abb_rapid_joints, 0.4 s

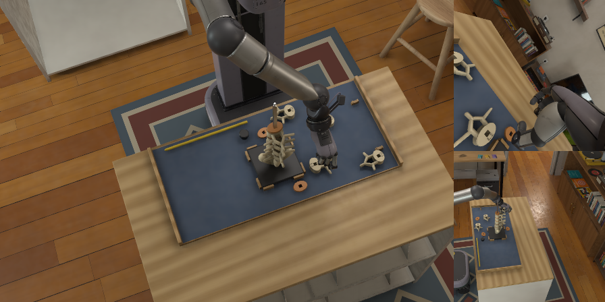R joints 115 9 40 94 68 45 -84, 560 -5 918, 1 -11 -99, 100 2 0, 24, tips 14 14 90, 13 65 92, 5 37 62, -8 34 55. Torso joints 808. Base. Camera 1181 -386 2475, -43 8 -90, 33 94 -7
MoveAbsJ [115.1,8.7,39.6,93.9,67.5,45.2,-83.8], vmax, fine, tool0;
g_MoveTo 24.1;
Set_thumb [13.8,14.1,90.1];
Set_index [13.5,64.8,92.0];
Set_middle [4.9,36.7,61.9];
Set_ring [-8.3,34.0,55.1];
Set_torso [808.1];
Set_base [0.0,0.0,0.0];

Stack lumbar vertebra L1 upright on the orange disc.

MoveAbsJ [107.9,4.6,36.3,96.3,56.5,49.2,-71.7], vmax, fine, tool0;
g_MoveTo 24.5;
Set_index [14.0,65.1,92.0];
Set_middle [4.9,36.8,61.7];
Set_base [0.0,0.1,0.0];
